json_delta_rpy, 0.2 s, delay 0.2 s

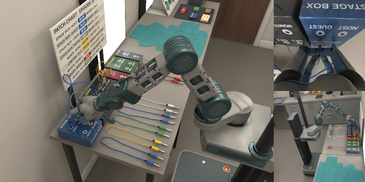R 694 260 943, 73 -3 -68, 49 73 48, 4, tips 0 -8 156, 9 0 157, 0 15 158, -15 0 157. Base. Camera 215 845 1758, 24 -69 -68, -94 -35 2

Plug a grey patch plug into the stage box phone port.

{"arm": {"position": {"x": -0.8, "y": -0.5, "z": -1.8}, "grip": 0.00}}
